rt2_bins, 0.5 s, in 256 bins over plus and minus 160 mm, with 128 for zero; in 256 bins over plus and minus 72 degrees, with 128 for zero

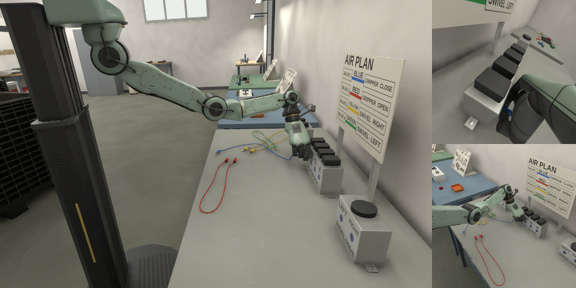R 792 -103 848, 19 9 -98, -30 -94 -14, 0, tips 22 42 128, 24 68 131, 8 54 75, -14 52 67. Base. Camera 199 -976 1343, 21 90 -38, 97 -25 -5

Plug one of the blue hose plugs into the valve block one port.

0 131 127 128 128 128 127 255 126 129 127 128 128 128 128 128 128 128 128 128 128 128 128
